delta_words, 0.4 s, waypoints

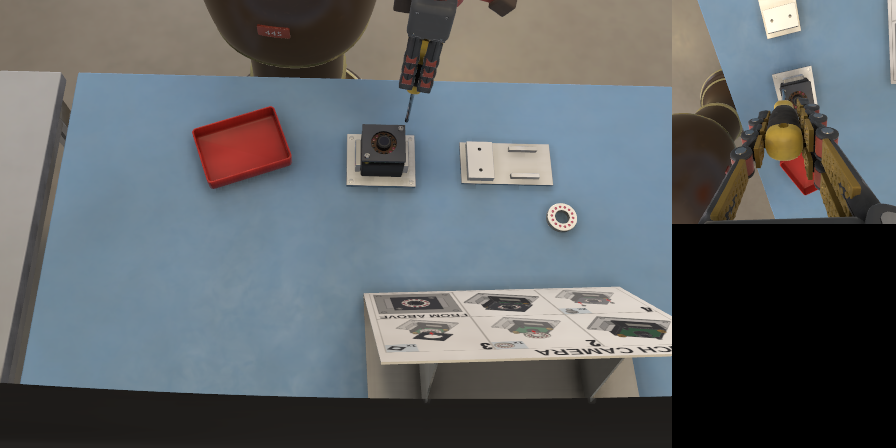R 127 775 528, 0 100 0, -20 0 -98, 30. Base. Camera 1029, 1 94 35, 100 -1 0

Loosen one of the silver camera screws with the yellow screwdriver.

R left 9 down 10 away 3 cw 14 tipleft 1 close 30 B500500500
